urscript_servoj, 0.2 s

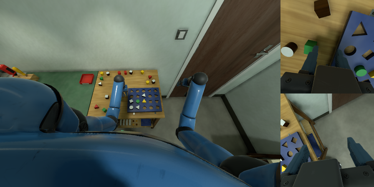R joints 0 17 113 0 -104 0, 586 -215 1030, 43 0 -90, 0 -100 0, 94. L joints 10 8 95 0 -104 11, 480 282 852, -1 -1 -100, 34 -94 0, 43. Torso joints 728. Base. Camera 95 16 1636, 48 13 -87, 25 -97 0
servoj([-0.0044, 0.2982, 1.9694, -0.0057, -1.8190, 0.0025]) # right
rq_move(0) # right
servoj([0.1683, 0.1462, 1.6560, 0.0046, -1.8080, 0.1842]) # left
rq_move(138) # left
set_torso([0.728])
set_base([0.000, 0.000, 0.0000])

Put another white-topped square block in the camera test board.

servoj([0.2992, 0.1398, 1.6641, -0.0006, -1.8100, 0.0223]) # left
set_base([0.000, 0.000, 0.0002])
